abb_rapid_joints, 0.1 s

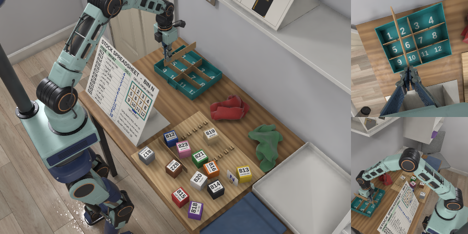R joints -15 47 1 85 -2 48 12, 579 158 939, 0 -1 -100, 9 -100 1, 2. Torso joints 430. Base. Camera -92 -991 2251, 31 51 -80, 83 -56 -4
MoveAbsJ [-15.3,46.8,1.4,84.7,-1.9,48.3,12.5], vmax, fine, tool0;
g_MoveTo 1.6;
Set_torso [430.0];
Set_base [0.0,0.0,0.0];

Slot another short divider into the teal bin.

MoveAbsJ [-15.6,49.2,2.5,83.4,-2.4,47.1,10.3], vmax, fine, tool0;
g_MoveTo 0.0;
